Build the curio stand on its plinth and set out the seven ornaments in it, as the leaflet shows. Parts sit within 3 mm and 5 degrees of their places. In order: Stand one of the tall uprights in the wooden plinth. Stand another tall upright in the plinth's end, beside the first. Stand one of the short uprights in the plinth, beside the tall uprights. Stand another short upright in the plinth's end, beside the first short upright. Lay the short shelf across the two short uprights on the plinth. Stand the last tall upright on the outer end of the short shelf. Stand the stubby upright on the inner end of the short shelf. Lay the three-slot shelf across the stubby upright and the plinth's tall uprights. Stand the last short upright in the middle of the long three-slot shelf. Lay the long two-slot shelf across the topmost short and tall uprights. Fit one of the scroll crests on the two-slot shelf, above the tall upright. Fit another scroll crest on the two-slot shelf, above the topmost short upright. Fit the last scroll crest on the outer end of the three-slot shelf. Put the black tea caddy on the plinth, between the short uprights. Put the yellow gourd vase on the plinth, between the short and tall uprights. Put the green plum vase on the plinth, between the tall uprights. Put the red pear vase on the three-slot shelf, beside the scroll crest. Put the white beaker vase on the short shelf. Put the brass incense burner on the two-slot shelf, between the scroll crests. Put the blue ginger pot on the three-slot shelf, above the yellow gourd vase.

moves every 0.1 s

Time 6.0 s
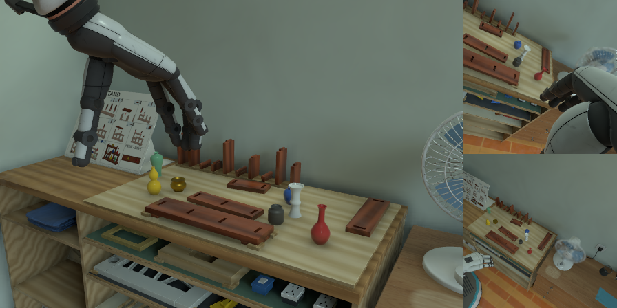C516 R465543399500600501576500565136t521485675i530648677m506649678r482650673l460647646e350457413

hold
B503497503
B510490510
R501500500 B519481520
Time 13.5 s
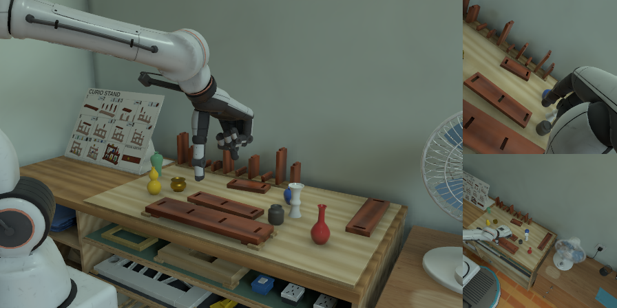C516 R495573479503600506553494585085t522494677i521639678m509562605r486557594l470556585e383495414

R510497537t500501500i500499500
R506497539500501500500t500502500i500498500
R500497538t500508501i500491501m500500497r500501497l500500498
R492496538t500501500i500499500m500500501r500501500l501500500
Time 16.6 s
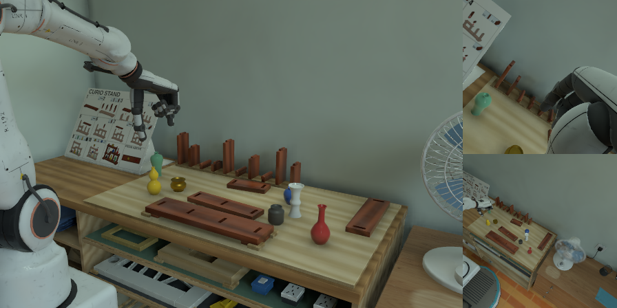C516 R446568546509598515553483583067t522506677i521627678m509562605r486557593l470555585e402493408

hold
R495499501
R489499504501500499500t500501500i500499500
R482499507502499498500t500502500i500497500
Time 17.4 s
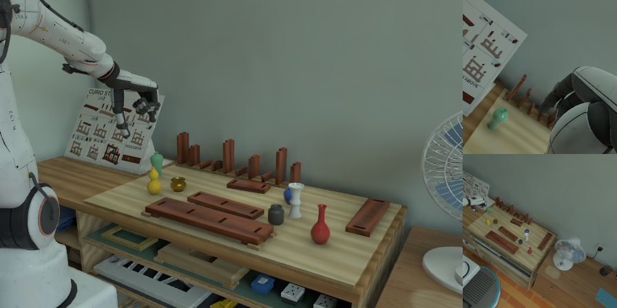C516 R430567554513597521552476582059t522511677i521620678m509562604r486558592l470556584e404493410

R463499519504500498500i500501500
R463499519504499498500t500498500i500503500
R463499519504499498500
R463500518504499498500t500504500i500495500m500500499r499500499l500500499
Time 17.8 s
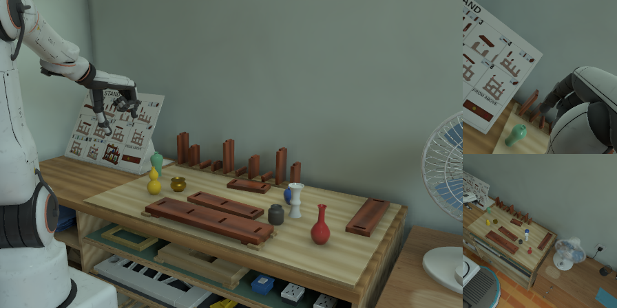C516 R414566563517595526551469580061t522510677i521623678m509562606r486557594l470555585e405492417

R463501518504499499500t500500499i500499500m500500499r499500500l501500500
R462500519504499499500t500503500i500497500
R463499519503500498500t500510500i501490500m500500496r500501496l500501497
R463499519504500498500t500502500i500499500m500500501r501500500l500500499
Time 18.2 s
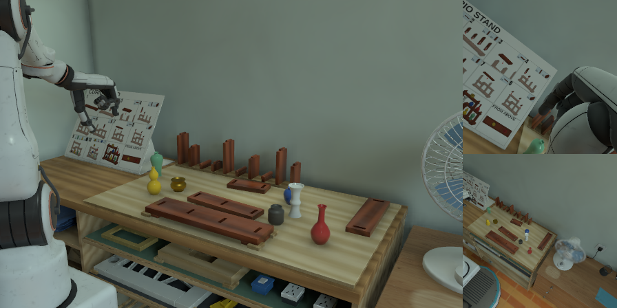C516 R397566572520593531550463578050t522517677i522615678m509562603r486558591l470556583e403493427

R464499518504499498500t500506500i500495500m500500498r500500498l500500498
R469499515503499498500t499496500i499505500m500500503r500500503l500499502
R475499512503499499500t500497500
R483499508r500500502l501500502
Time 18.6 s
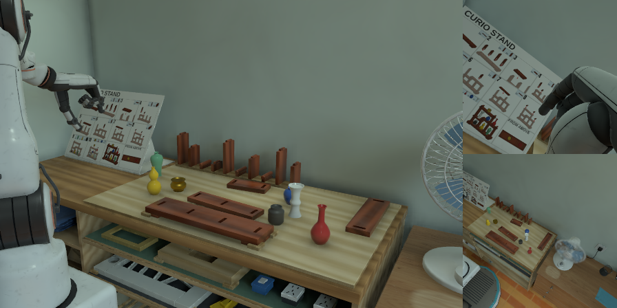C516 R384566579522591535549458577054t521514677i521619679m509562605r486557594l469555584e398494437

R490499505501500500500
R495499502501500500500
R499500500
hold
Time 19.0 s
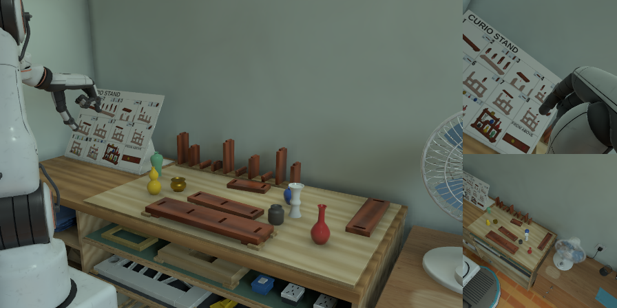C516 R382566580523591536549458576055t521514677i521619679m509562606r486557594l470556585e397494439

hold
hold
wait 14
R506499499
R514499499499500501500t500503500i501498500m500500499r500500499l500500499
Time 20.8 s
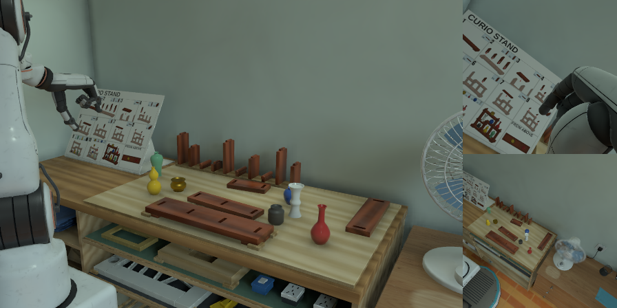C516 R383566580522591536549458576055t521514677i521619679m509562606r486557594l470556585e397494438

R523499500497500502500t500507500i501494500m500500496r500500497l500500497
R531499500496500503500t500501500i500500499m501500500r500499500l500499500
R539499501495499503500i500501500m500500501r500500501l500500501
R544500500495499504500
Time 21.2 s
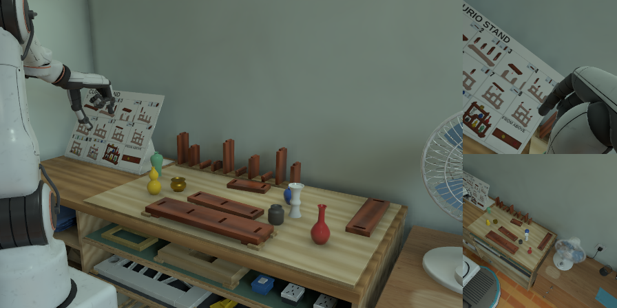C516 R396567580519593530549464579052t521516677i521618678m509562605r486557593l470555584e400494436

R547499500495500504500t500499500
R546498500495500504500
R546499502494500503500t500504500i500496500m500500499r500500499l501500499
R546500504494500503500t500502500i500499500m500500501r499500500l501500500
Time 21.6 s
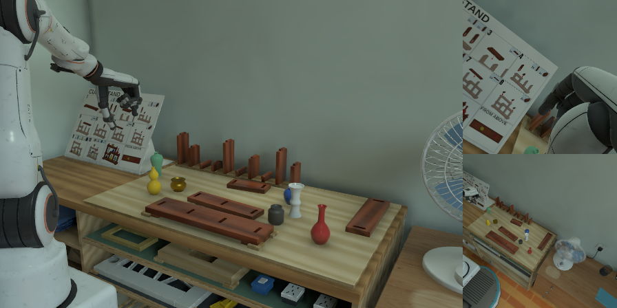C516 R416567581513597521551475582052t521516677i522617678m509562605r486557594l470555584e404494437

R541501508495500503500t500504500i500497500m500500499r500500499
R538502513495501503500t500508499i500493499m500500496r500500496l500501497
R536503520495501503500t500501500i500498500m501500500r500500501l500500501
R532504525496500503500t500499500m500500502l500500501
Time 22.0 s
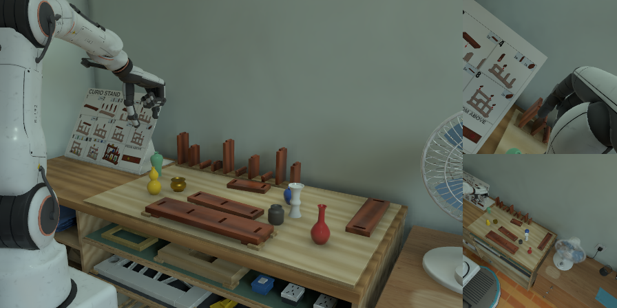C516 R432569587507599513552486584043t522522676i522611678m509562603r486557591l470556583e407496447

R529503529497500502500
R528503533497501502500t500499500
R527503534497501502500
R528504535497500502500t500501500i500499500
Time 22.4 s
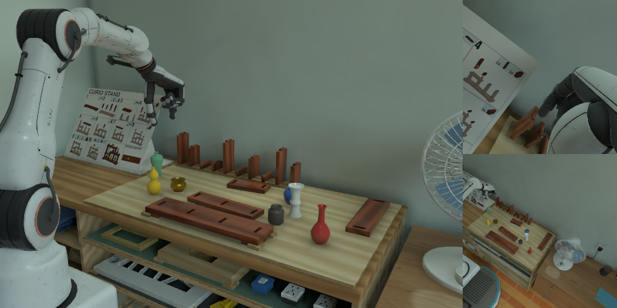C516 R444571601503600506553494585047t522519677i522614678m509562605r486557594l469556585e412504465

R526504532498500502500t500505499i500495499m500500499r500500498l501500499
R524504531498500502500t500501500i500499500m500499500r500500499l501500500
R519507524499500501500m500500501
R513513516499500500500m500500501r500500501
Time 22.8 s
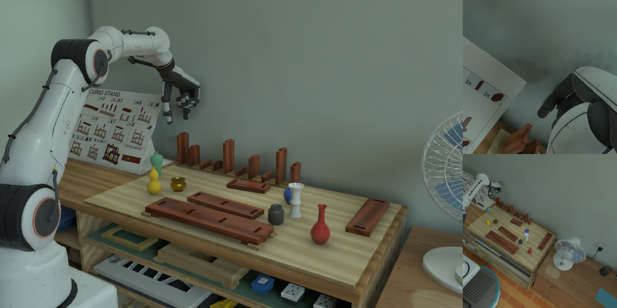C516 R454573614500600500553500585044t522521677i522612678m509561605r486557593l470556584e419519482

R507514508
R503511503
R501506500
hold
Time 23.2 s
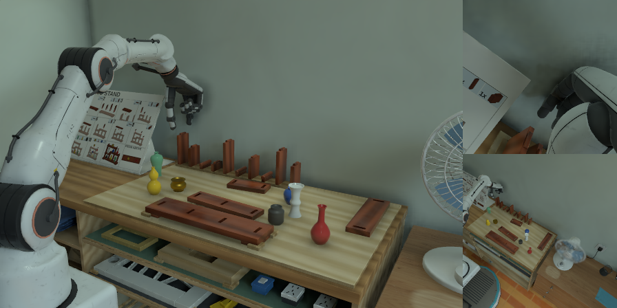C516 R456579616500600500553500585045t522520677i522611678m509562606r486557594l470556585e420522485

hold
hold
Rt500501500i500502499
R500500498501501500500i499502499
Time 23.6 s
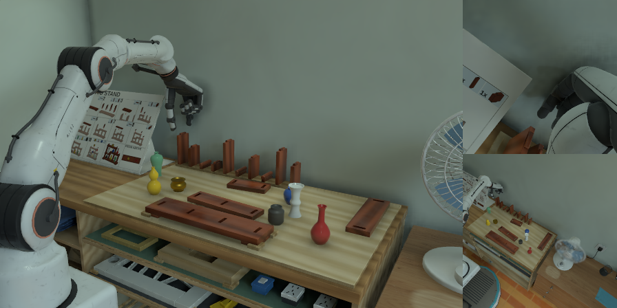C516 R456579617500600501553499585043t521521677i522610678m509562606r486557594l470556585e420521485

R501502497502501499500t500502500i499501499
R501504497503500499500i499502500
R500504497503500499500
R500504497503501499500
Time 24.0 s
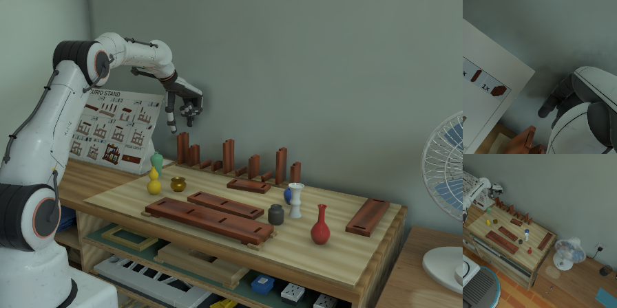C516 R456581616502600505553494585043t522522677i521612678m509562606r486557594l470556585e419518482

R499504497i501499500
R499505498
R500505498
R500505498
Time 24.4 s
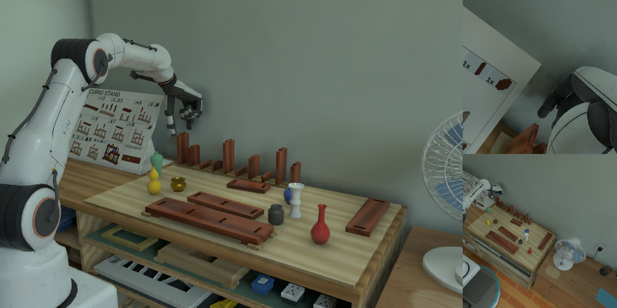C516 R456584616503600506554493584043t522522677i522611678m509562606r486557594l470556585e418517481

R500504498
R500504499
R501505499
R501505498
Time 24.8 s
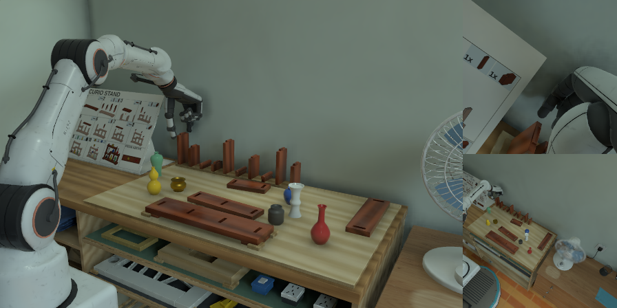C516 R456586616503600506553493584043t522522677i522611678m509562606r486557594l470556585e418517481

R501504498
R500504499
R500504499
R500504499
